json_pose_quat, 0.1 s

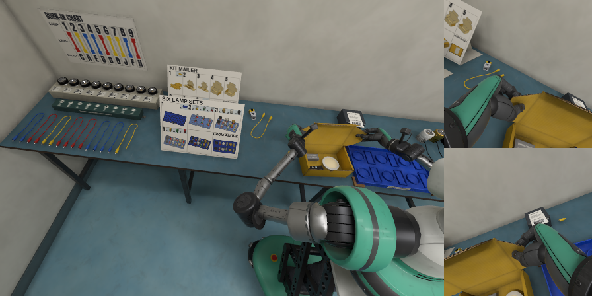R 579 -131 975, 31 79 -53, 92 -40 -6, 0, tips 15 41 124, 18 53 125, 7 52 125, -12 52 121, -28 49 110. L 558 151 974, 46 -71 -53, -82 -57 5, 0, tips 16 -38 123, 21 -50 125, 5 -51 124, -12 -51 122, -28 -51 110. Base. Camera -142 527 1746, 58 2 -82, 10 -99 5
{"right": {"position": [0.579, -0.131, 0.975], "rotation": [0.286, -0.740, -0.469, -0.389], "gripper": 0.000, "thumb": [0.015, 0.041, 0.124], "index": [0.018, 0.053, 0.125], "middle": [0.007, 0.052, 0.125], "ring": [-0.012, 0.052, 0.121], "little": [-0.028, 0.049, 0.110]}, "left": {"position": [0.558, 0.151, 0.974], "rotation": [0.245, 0.781, -0.395, 0.418], "gripper": 0.000, "thumb": [0.016, -0.038, 0.123], "index": [0.021, -0.050, 0.125], "middle": [0.005, -0.051, 0.124], "ring": [-0.012, -0.051, 0.122], "little": [-0.028, -0.051, 0.110]}, "base": [0.000, 0.000, 0.000]}

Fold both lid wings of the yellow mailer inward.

{"right": {"position": [0.577, -0.129, 0.974], "rotation": [0.269, -0.759, -0.436, -0.401], "thumb": [0.017, 0.070, 0.109], "index": [0.020, 0.037, 0.118], "middle": [0.005, 0.041, 0.120], "ring": [-0.012, 0.049, 0.120], "little": [-0.027, 0.049, 0.109]}, "left": {"position": [0.556, 0.149, 0.974], "rotation": [0.228, 0.799, -0.360, 0.425], "thumb": [0.017, -0.064, 0.111], "index": [0.019, -0.034, 0.117], "middle": [0.005, -0.047, 0.121], "ring": [-0.012, -0.047, 0.120], "little": [-0.026, -0.049, 0.109]}}
